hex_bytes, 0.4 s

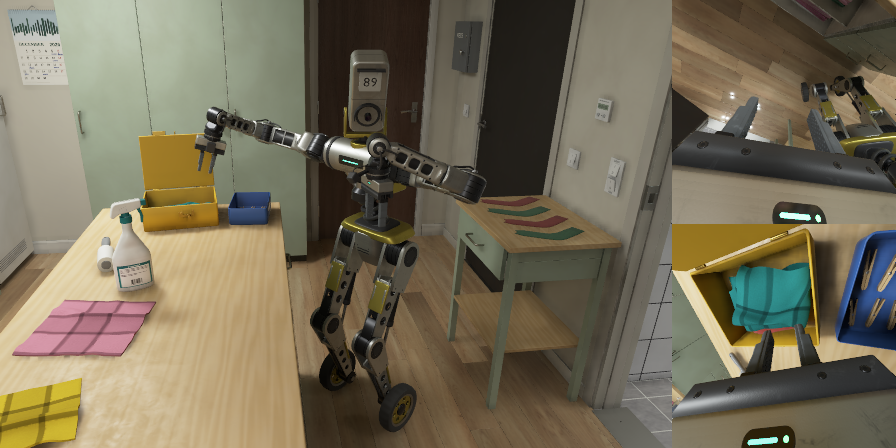R -502 543 1906, -28 96 -8, 92 29 25, 30. L 118 524 1352, 0 100 0, -37 1 93, 70. Base. Camera 746, 0 37 93, 100 -1 0

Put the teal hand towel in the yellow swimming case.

7CC6FD85782C7C4AEAAD58008008008008008005E1800800800
